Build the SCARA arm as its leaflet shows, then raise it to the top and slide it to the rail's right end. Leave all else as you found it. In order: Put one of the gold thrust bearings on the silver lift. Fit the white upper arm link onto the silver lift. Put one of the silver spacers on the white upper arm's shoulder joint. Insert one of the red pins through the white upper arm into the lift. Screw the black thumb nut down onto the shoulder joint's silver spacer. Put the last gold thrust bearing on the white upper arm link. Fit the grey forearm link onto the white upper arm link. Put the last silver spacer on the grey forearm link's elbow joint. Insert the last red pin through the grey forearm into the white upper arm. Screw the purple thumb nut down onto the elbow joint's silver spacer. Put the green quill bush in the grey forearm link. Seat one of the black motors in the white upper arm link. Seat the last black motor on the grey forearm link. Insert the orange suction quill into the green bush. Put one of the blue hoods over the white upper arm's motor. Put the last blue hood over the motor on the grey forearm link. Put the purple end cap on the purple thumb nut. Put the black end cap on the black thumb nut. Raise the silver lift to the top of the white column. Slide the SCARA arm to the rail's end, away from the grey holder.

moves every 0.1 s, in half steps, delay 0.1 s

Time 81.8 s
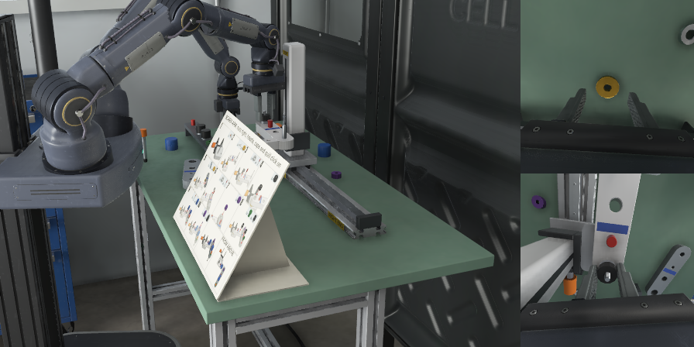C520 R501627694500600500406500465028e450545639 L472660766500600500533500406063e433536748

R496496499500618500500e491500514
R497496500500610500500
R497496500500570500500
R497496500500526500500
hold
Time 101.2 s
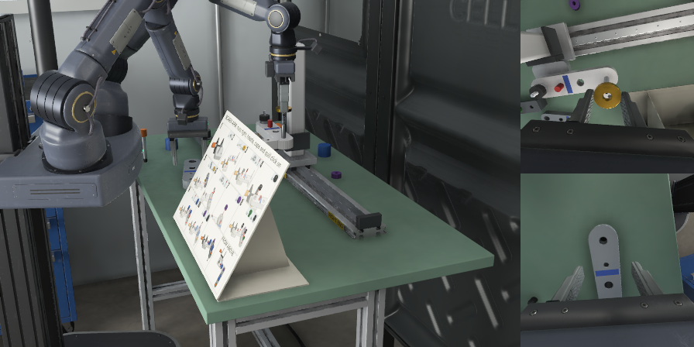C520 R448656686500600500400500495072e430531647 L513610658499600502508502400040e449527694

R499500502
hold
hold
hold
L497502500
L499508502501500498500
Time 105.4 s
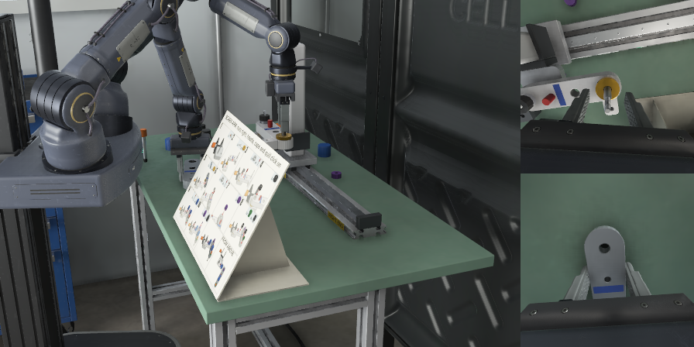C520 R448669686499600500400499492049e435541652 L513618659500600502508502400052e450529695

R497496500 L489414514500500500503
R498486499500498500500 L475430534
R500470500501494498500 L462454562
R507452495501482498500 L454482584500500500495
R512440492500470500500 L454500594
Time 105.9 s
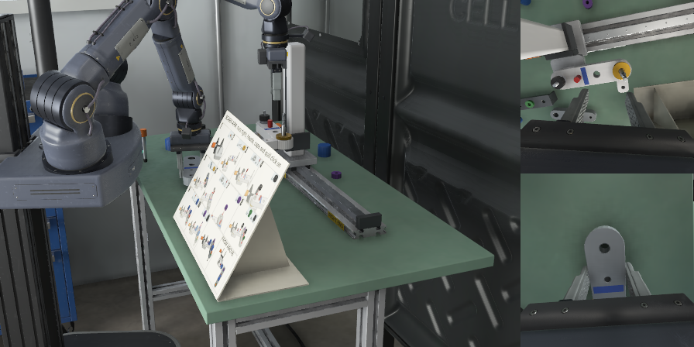C520 R449663686500600500401500486049e434537649 L506603671500600502508502400055e440520705

R521438487500464500500 L458516595
R528438485502464501500 L462528596500500500504
R530442483502464501500 L468536595500500500514
R532442483500462500500 L473542595
R534442481500462500500 L478548596
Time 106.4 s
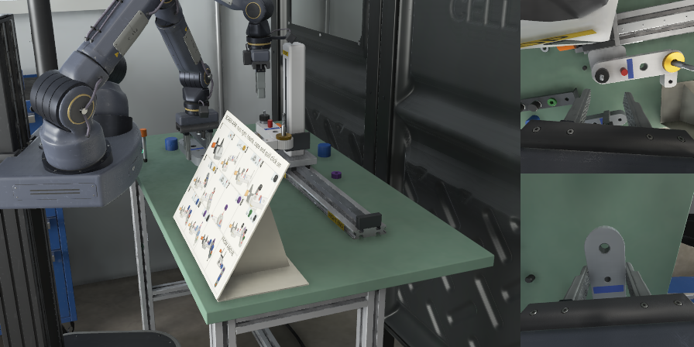C520 R456648682500600500411500454049e438529635 L497611696500600501508501400054e431516718

R535444480500464500500 L483552593500500500496
R536446478500464500500e520488444 L489556592
R536448478500464500500 L495558587
R538448477503462500500 L500564588
R538450477503464500500 L505566582
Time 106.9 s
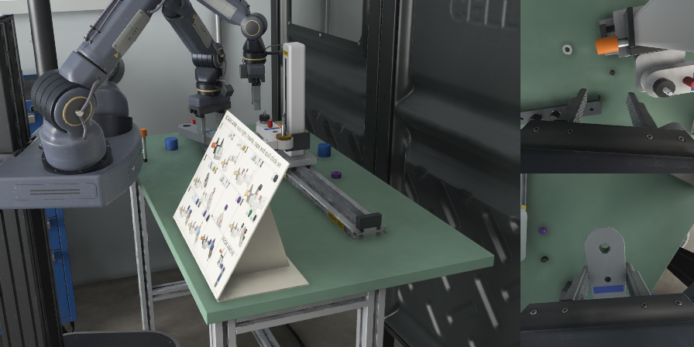C520 R466634677499600501432500427049e442525621 L495626720500600501507501400050e432521726

R540450476500464500500 L510570579
R540450476500464500500 L516572575
R540452476500464500500 L520576573
R540452473500464500500 L523578566498500499500
R541452472500462500500 L527580556
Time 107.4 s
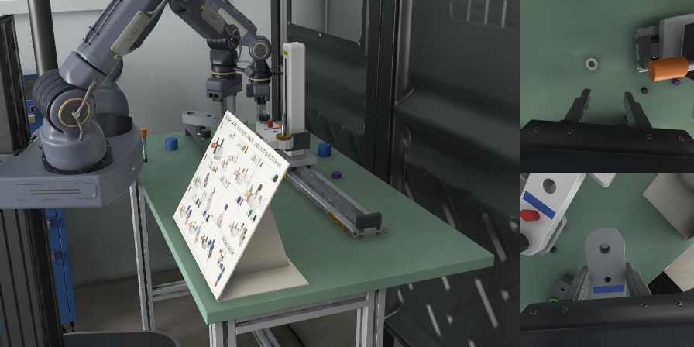C520 R477622671499600501459500409049e444524611 L500646740500600500507500400050e442534735

R544454472501462498500 L524578543
R544458472501464498500 L515560526
R544458472500464500500 L507540511
R544460469500464500500 L500516503
R547462469500462500500
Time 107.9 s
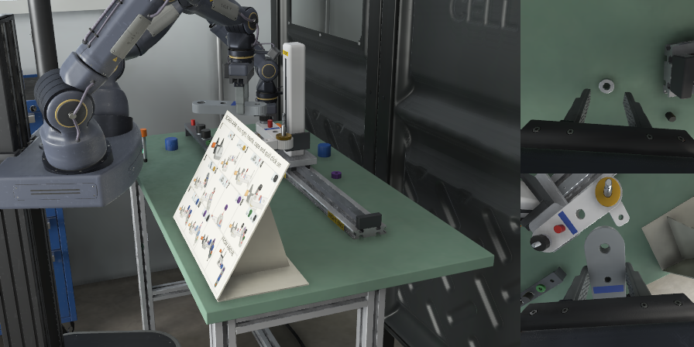C520 R489611664499600501491501400049e446524604 L504660747500600500507500400050e449545739

R549466465501462498500
R550474468501464498500
R547490469500466500500
R541504472500468500500
R528518479500474500500
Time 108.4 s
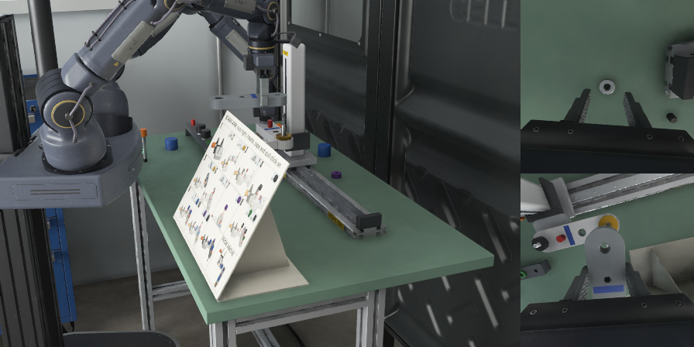C520 R503607656499600501526501403049e451528599 L504660747500600500507500400050e449545739

R510524490501480498500
R501516496
R500504497500496500500
hold
hold
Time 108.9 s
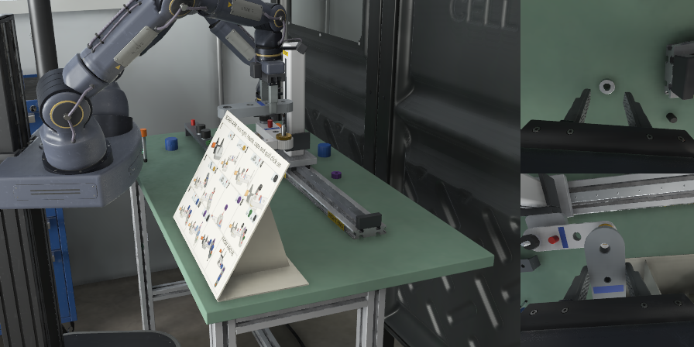C520 R504610655499600501533501406049e453530599 L503660747500600500507500400050e449545739

R498502499502500501500
R500508500
R500514500502500501500e514514499
R500518500
R498524499
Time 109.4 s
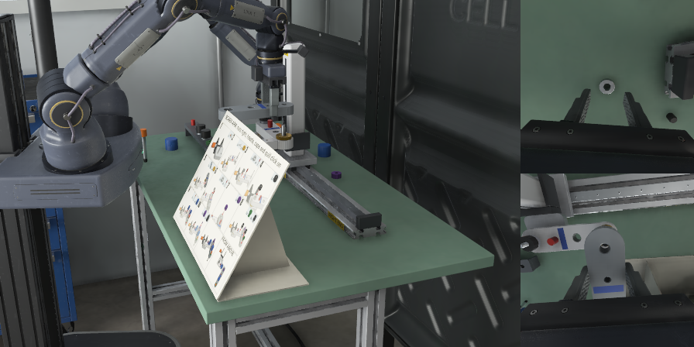C520 R504613656498600502533503406049e455532598 L504660747500600500507500400050e449545739

R496530499
R496536499
R496538499
R498538499
R497534500
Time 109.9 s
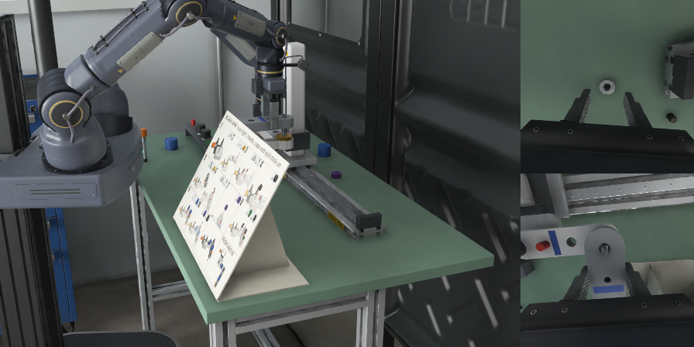C520 R504622656498600502533502406049e457535599 L504660747500600500507500400050e449545739

R497526500
R497516500
R497508500
hold
hold
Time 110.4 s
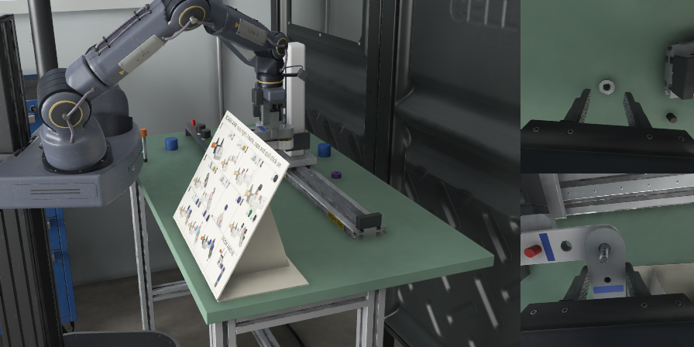C520 R504627656499600502533502405049e458536600 L503660747500600500507500400050e449545739

L500506500
L500516500500498500500
L500530500
L500538500
L500534500
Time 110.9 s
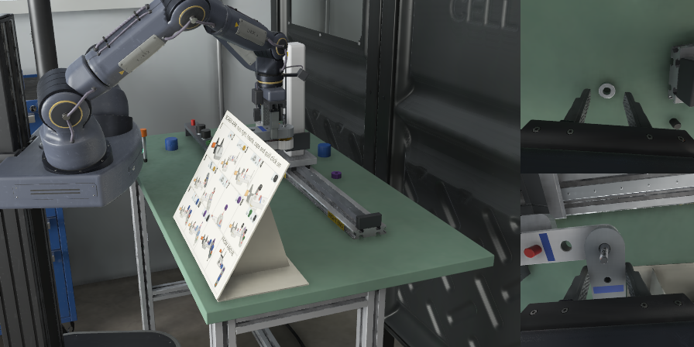C520 R504627656499600502533502405049e458537600 L504666747500600500508500400050e452549739

L498524499
R496498499
L498500499
hold
R497500500502500501514 L498498499500500500466
R497500500502500501510
hold
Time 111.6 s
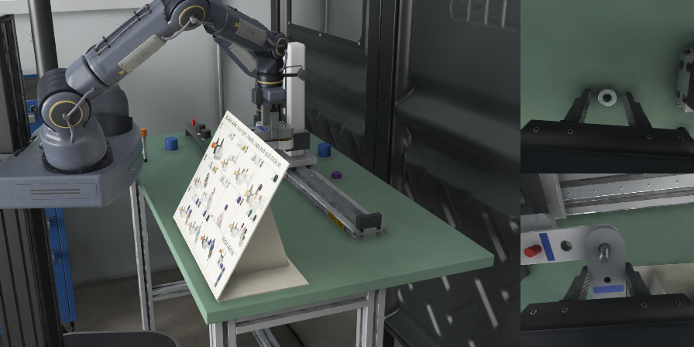C520 R504627656499600502532503405049e458536600 L504669747500600500508500400050e453551740

hold
hold
hold
R498496496 L498494499
R498484496 L497482497
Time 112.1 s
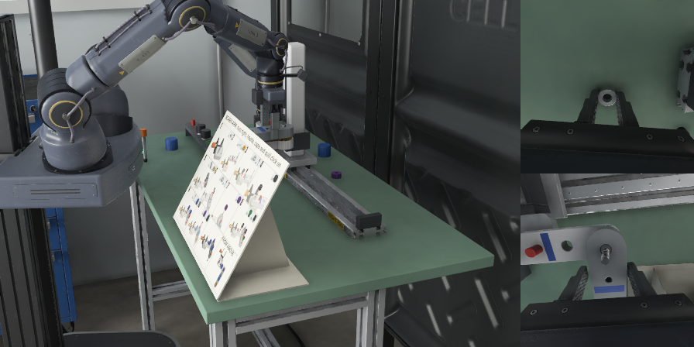C520 R504627656498600503533503406059e458537600 L504669747500600500508500400026e453551740

R498470496 L497464495
R498452490 L490434487
R498438477498500499492 L484412476
R497430451 L476398460
R495434428 L469404446502500501500e455430476
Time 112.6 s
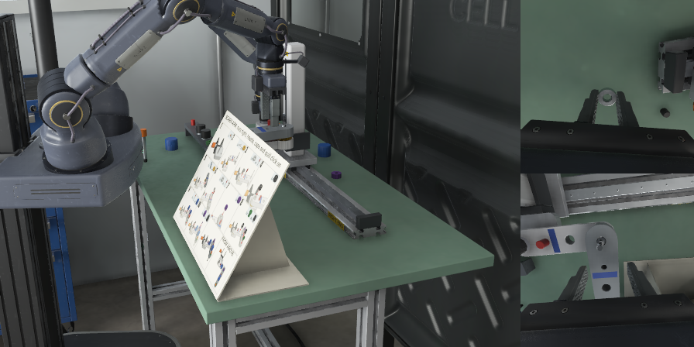C520 R504614651499600502533502405059e453531596 L501652743501600500508500400026e445537736

R496442411 L467410434
R495448402e465476435 L467414424
R493456401 L469422418
R493460401 L473426413
R493462401498500499500 L477432408
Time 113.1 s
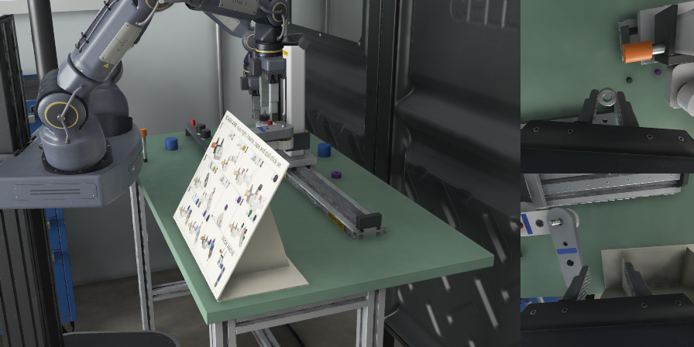C520 R503600624499600502533502406051e443523579 L493629721500600501508501400026e433521728

R493464401 L482436405
R496464398 L489440400
R494468397 L498444399
R494470397 L509448395502500501500
R493472398 L516454396
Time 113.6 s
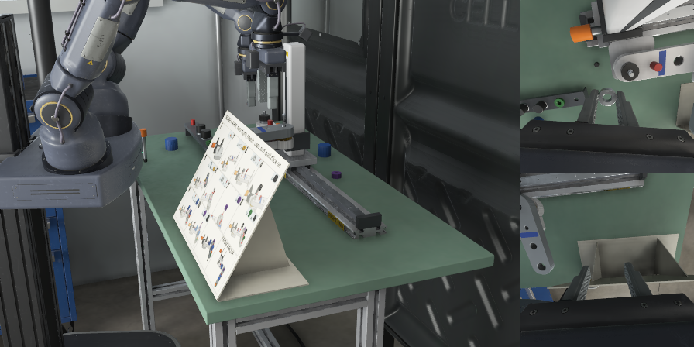C520 R502593600499600502533502406051e432519569 L492615697500600502508502400026e429516718

R494474397498500499500 L524460395
R494476397 L534464396
R495484402 L544472399
R495494412 L553480404
R495504437497500500500 L563494412
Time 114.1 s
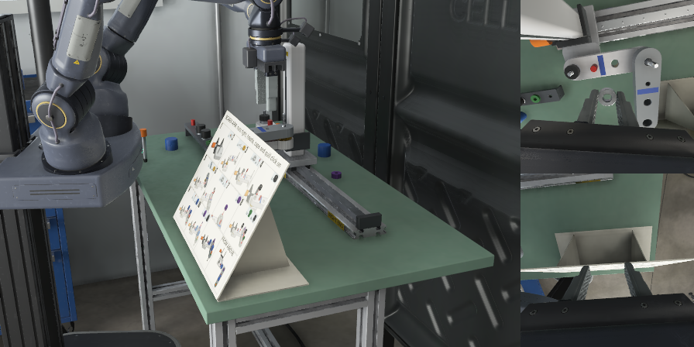C520 R501588572500600501533501405051e424518563 L504607668499600502508502400026e439519704

R495510465 L564506426
R497508487 L548516451
L529520475
L511514493501500498500
L502506501
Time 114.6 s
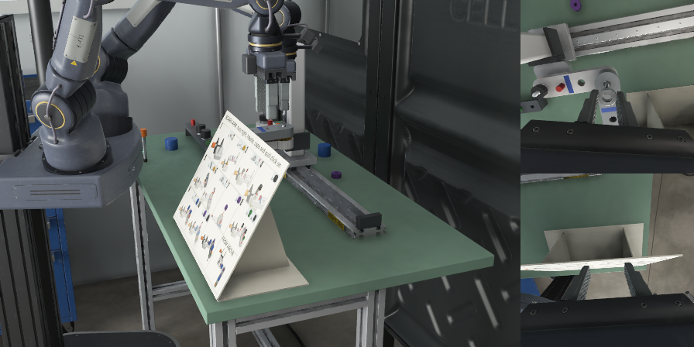C520 R501590569500600500533501406051e424518562 L514610658499600502508503400026e449528694

hold
hold
hold
L497498503
R498498506 L496498505
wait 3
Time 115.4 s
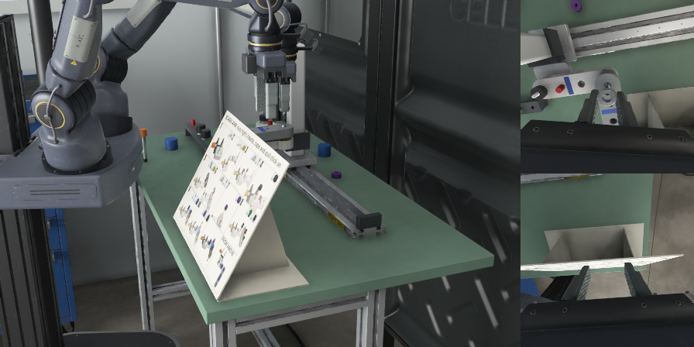C520 R501590570500600500533500406051e424518562 L514611659500600503508503400026e449528695

L496502502498500499500
L494508501
L494512501
L496516502
L497520503
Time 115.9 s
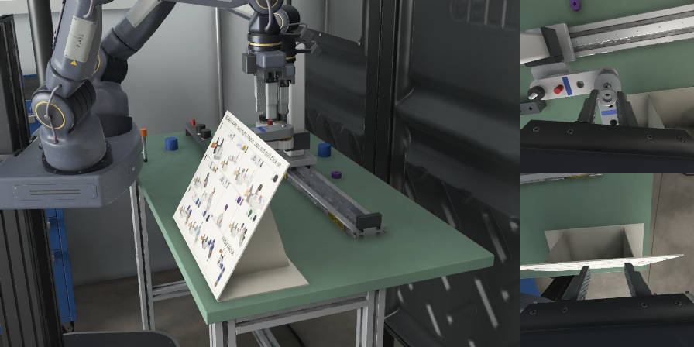C520 R501590570500600500533500406051e424518562 L513613659500600502508502400026e449528695

L499526502
L499530502
L497530503
L497524503
L497514500
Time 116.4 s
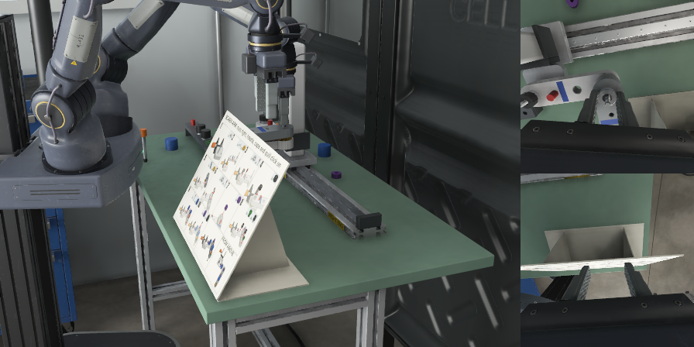C520 R501590570500600500533500406051e424518562 L513621659500600502509502400026e451530694

L497506500
hold
hold
L497498503500500500514
L497498503500500500512
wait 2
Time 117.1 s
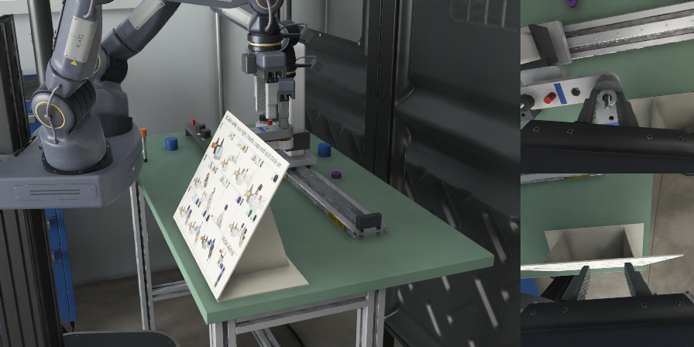C520 R501590570500600500533500406051e424518562 L513621659500600502508502400038e451530694

L497496500
L497484500
L497468500
L499448502
L495438506
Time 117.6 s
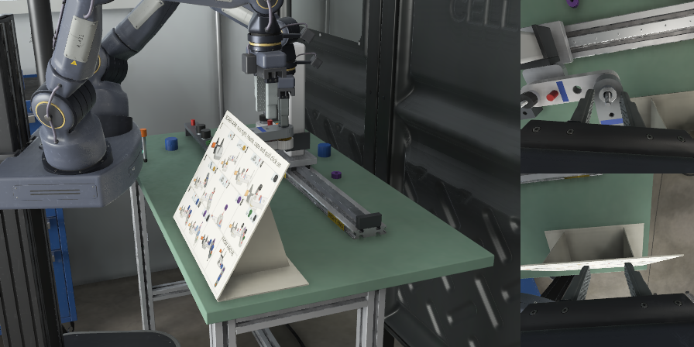C520 R501590570500600500533500406051e424518562 L513617659500600502508502400038e449528695

L484442526
L472458550500500500497
L460478576
L452492593
L448502597497500500507
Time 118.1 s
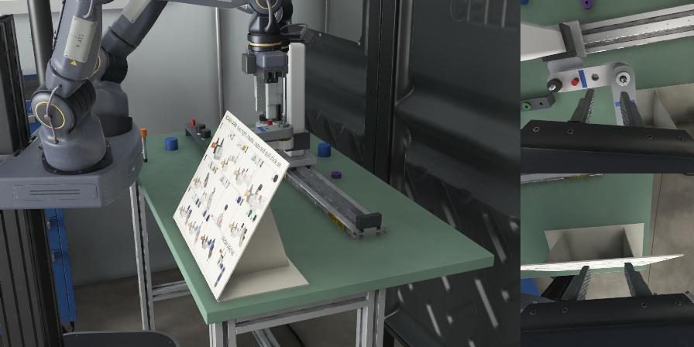C520 R501590570500600500533501406051e424518562 L507607670500600502508502400038e439520705

L446510600
L447516599
L448518597
L448520594
L448520594
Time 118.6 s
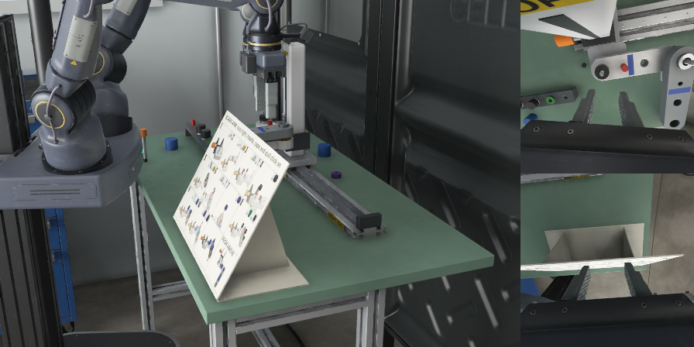C520 R501590570500600500533501406051e424518562 L492611698500600501508501400035e426514719

L447522596
L448524594
L448526594
L449524593500502500500
L446524593
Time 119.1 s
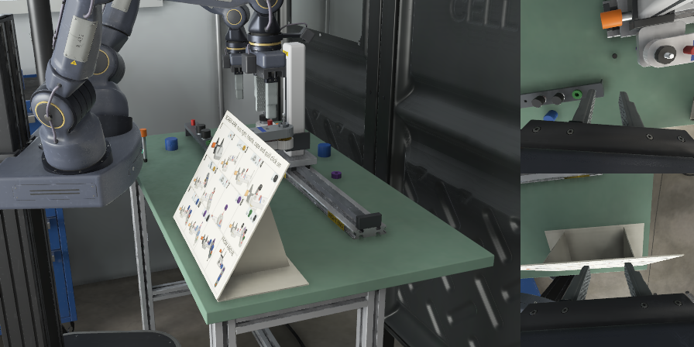C520 R501590570500600500533500406051e424518562 L480617721500600501508501400035e415512727

L445526595
L445528595
L446530593
L449528593
L448528592
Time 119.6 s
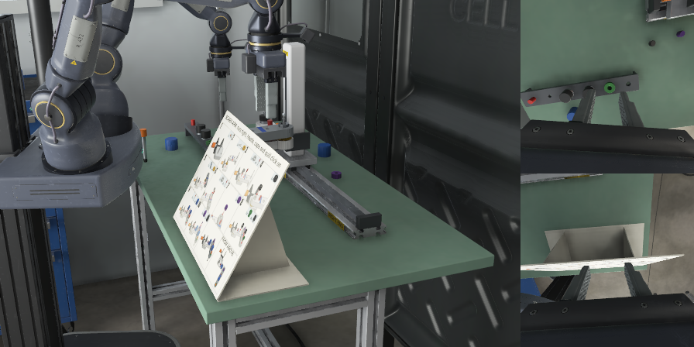C520 R501590570500600500533500406051e424518562 L467624745500600500507500400035e410513733

L446530593
L446532593500500500500
L448532592
L446532593
L445534592
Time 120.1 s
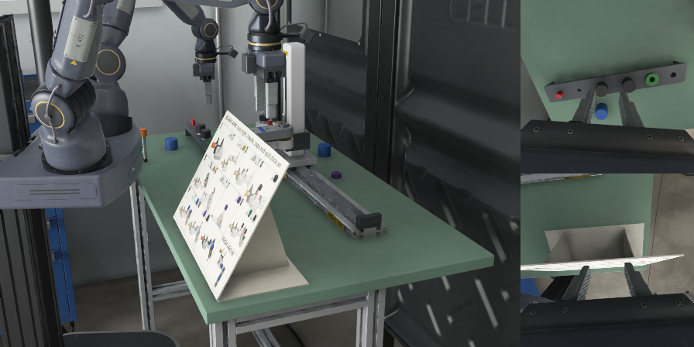C520 R501590570500600500533500406051e424518562 L453632769500600500507500400035e410516740

L446536590
L450538583500500500500
L456538575
L468534551e499530538
L480526530
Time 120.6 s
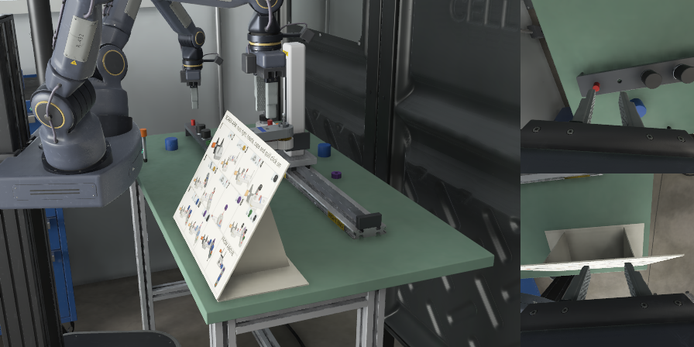C520 R501590570500600500533500406051e424518562 L441642790500600499507499400035e411525751

L491514511
hold
hold
hold
hold
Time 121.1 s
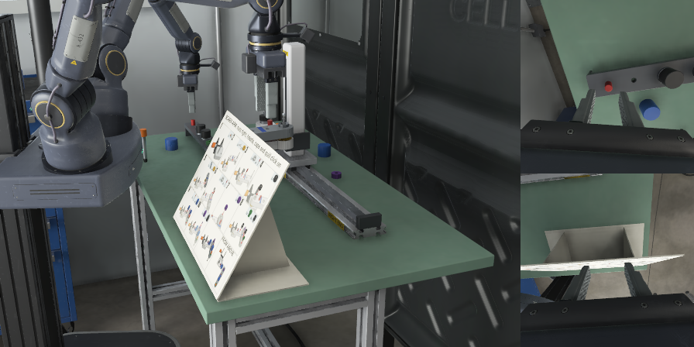C520 R501590570500600500533500406051e424518562 L439645793500600500507500400035e411526752

hold
hold
L498498496
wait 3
L498510499
L498522499
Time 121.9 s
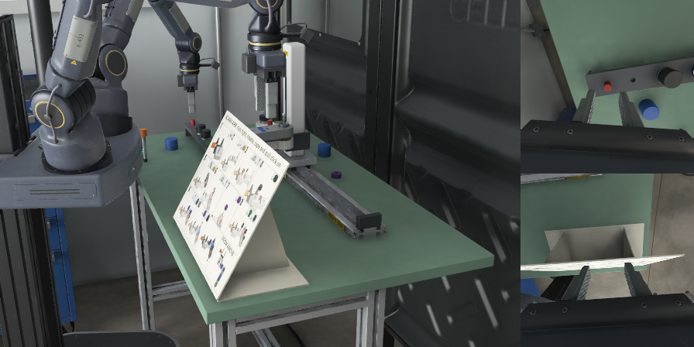C520 R501590570500600500533500406051e424518562 L439647792500600500507500400035e411526752

L498538499
L498546499500498500500
L498542499
L498528499
L498514499
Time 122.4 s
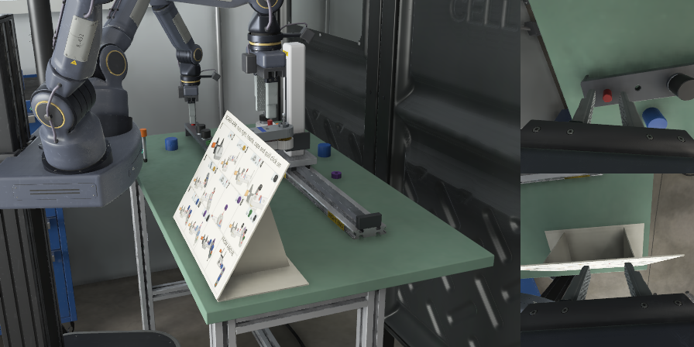C520 R501590570500600500533500406051e424518562 L439656792500600500508500400035e415532757

hold
hold
L498496499500500500471
hold
hold
hold
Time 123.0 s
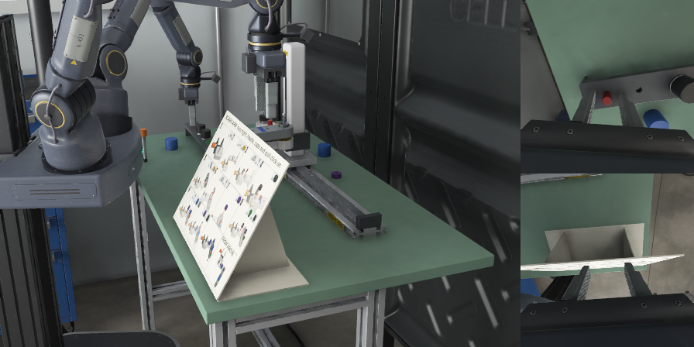C520 R501590570500600500533500406051e424518562 L439657792500600500508500400030e415532757

hold
hold
L498496499
L498484499
L498470499
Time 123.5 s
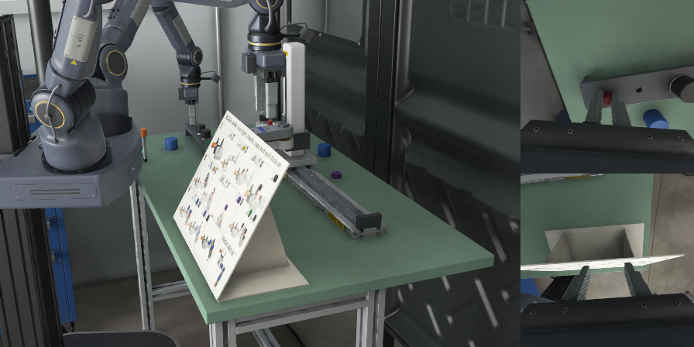C520 R501590570500600500533500406051e424518562 L440656792500600500508500400012e414532756

L498452499
L498440499
L501436493
L505438481
L519442456500502500500
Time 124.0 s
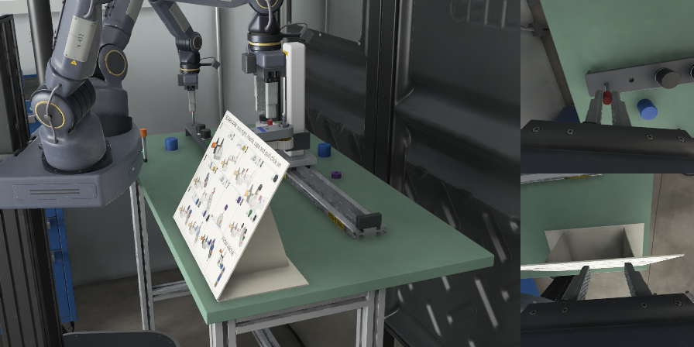C520 R501590570500600500533500406051e424518562 L440641791500600500508500400012e410523749

L529444430
L537448411500504500500
L539456405500506500500
L541462404500506500500
L542464405500506500500
